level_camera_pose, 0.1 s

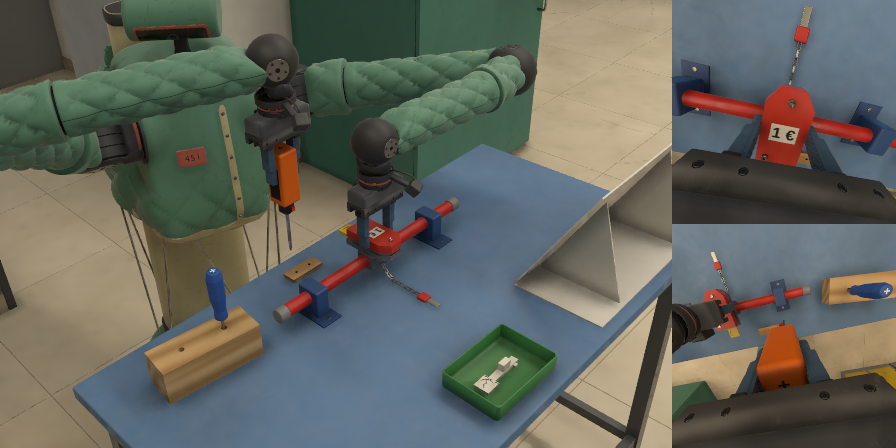R -125 670 1175, 0 100 1, -71 1 -71, 42. L 41 864 1251, 0 100 0, -71 0 -70, 57. Base. Camera 959, -3 56 83, 100 5 0
R469667544500600501429501429042 L510716563500600500429500430057 B500500500

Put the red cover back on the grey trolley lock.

R469667544500600501429501429032 L510716563500600500429500430048
